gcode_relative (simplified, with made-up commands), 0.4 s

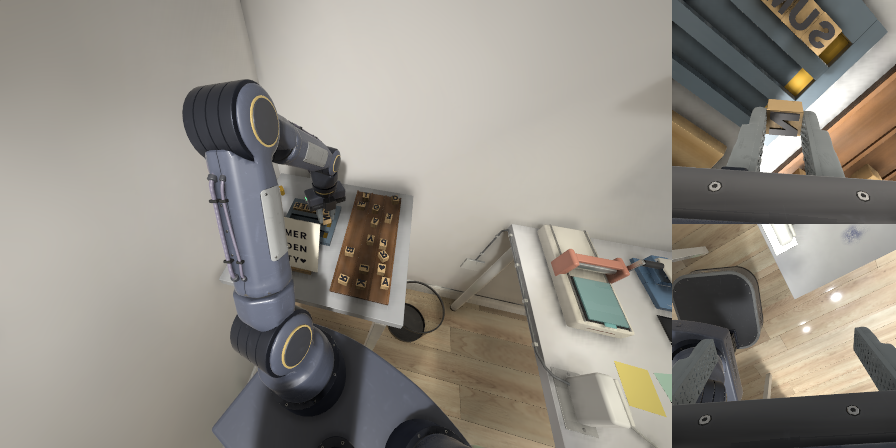R 296 -419 1234, 0 0 -100, 0 -100 0, 110. L 419 365 878, 0 0 -100, 86 -52 0, 27. Base. Head 36 52. Camera 33 44 1483, 50 36 -79, 59 -81 0

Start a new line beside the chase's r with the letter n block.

T2 G91 G1 X-8.4 Y36.6 Z1.0 A-0.2 B0.2 C16.1 S22.2
